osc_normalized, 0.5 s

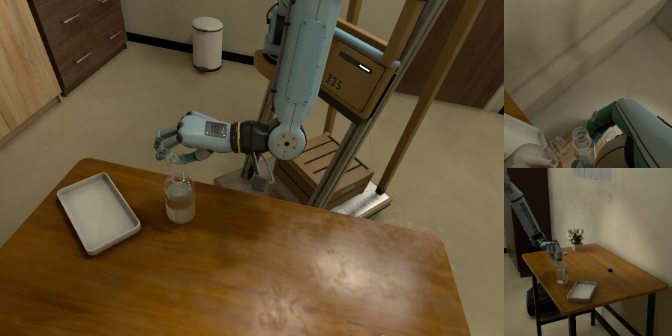R 737 192 147, 50 -52 -70, 69 -26 68, 21, tips 15 26 125, 24 61 125, 7 64 126, -10 42 56, -22 42 51. Camera 880 635 576, -45 -55 -71, -83 55 10

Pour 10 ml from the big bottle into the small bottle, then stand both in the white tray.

[-0.001, -0.005, -0.009, -0.106, 0.002, 0.000, 0.87, 0.000, 0.000, 0.000, 0.000, 0.000, 0.000, 0.000, 0.000, 0.000, 0.000, 0.000, 0.000, 0.000, 0.000, 0.000]
